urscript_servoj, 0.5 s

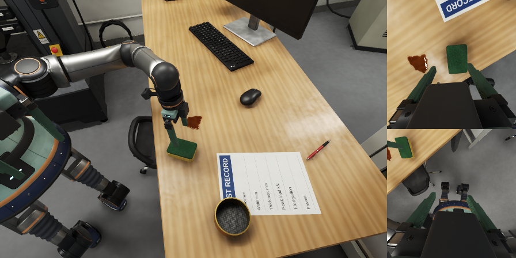R joints 124 -5 -73 66 -62 113 -98, 341 66 306, 0 0 -100, 0 -100 0, 80. L joints 76 63 -59 97 83 -103 43, 466 357 86, 12 -1 -99, 20 -98 4, 80. Torso joints 280. Camera 695 54 647, -29 49 -82, 87 49 -1
servoj([2.1585, -0.0888, -1.2788, 1.1592, -1.0842, 1.9784, -1.7025]) # right
rq_move(0) # right
servoj([1.3294, 1.0978, -1.0304, 1.6971, 1.4435, -1.7905, 0.7479]) # left
rq_move(0) # left
set_torso([0.280])

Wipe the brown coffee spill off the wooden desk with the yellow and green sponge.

servoj([2.1649, -0.0920, -1.2759, 1.1473, -1.0824, 1.9847, -1.7072]) # right
servoj([1.4210, 1.0449, -1.1186, 1.7097, 1.4192, -1.7833, 0.7982]) # left
set_torso([0.277])
